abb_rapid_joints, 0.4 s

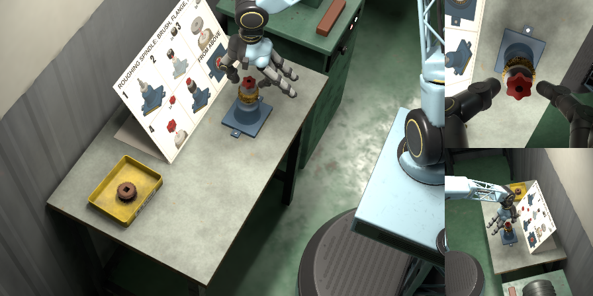R joints 54 27 58 123 -32 47 -168, 573 -52 175, 0 0 -100, -98 -21 0, 49, tips 0 -37 175, 30 118 162, 0 35 178, -30 124 157. Torso joints 471. Camera 135 1018 1656, 23 -48 -85, -90 -43 0
MoveAbsJ [53.7,27.4,57.9,123.0,-32.3,46.7,-167.8], vmax, fine, tool0;
g_MoveTo 49.0;
Set_thumb [0.0,-37.5,175.3];
Set_index [30.3,118.4,162.5];
Set_middle [0.0,34.9,177.9];
Set_ring [-30.3,124.5,157.2];
Set_torso [470.8];

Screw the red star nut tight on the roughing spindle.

MoveAbsJ [53.7,27.3,57.7,123.0,-32.1,46.6,-167.4], vmax, fine, tool0;
g_MoveTo 40.8;
Set_thumb [0.0,-33.5,175.3];
Set_index [30.3,124.9,156.9];
Set_middle [0.0,29.9,177.9];
Set_ring [-30.3,124.9,156.7];
